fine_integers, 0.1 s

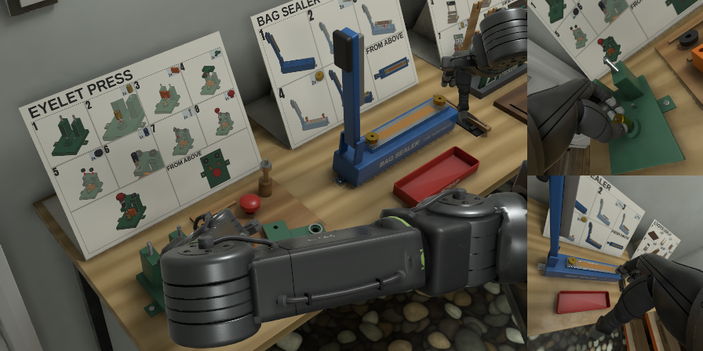R 466 89 279, 0 0 -100, 100 0 0, 81, tips 13 -10 103, 18 89 104, 3 89 105, -11 90 102, -24 88 86. L 273 556 55, 0 0 -100, -65 -76 0, 12, tips 12 -26 104, 19 -50 105, 4 -51 106, -9 -36 47, -18 -35 42. Base. Camera -425 475 939, 73 -5 -68, -5 -100 1
46579,8872,27888,-22225,-22193,24,8060,1254,-1027,10332,1775,8898,10427,330,8947,10526,-1055,8989,10218,-2367,8784,8576,27322,55615,5541,29432,-10859,-20,1226,1188,-2578,10443,1947,-5030,10529,432,-5099,10552,-874,-3605,4658,-1839,-3535,4239,0,0,0

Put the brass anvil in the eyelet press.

46566,8885,27892,-22226,-22196,15,8060,1253,-1026,10332,1776,8898,10428,330,8947,10526,-1056,8989,10218,-2367,8783,8577,26977,55606,5444,29432,-10856,-26,22,1297,-4266,9906,1813,-4061,10151,436,-4249,10201,-885,-3627,4629,-1805,-3535,4239,8,-2,-3
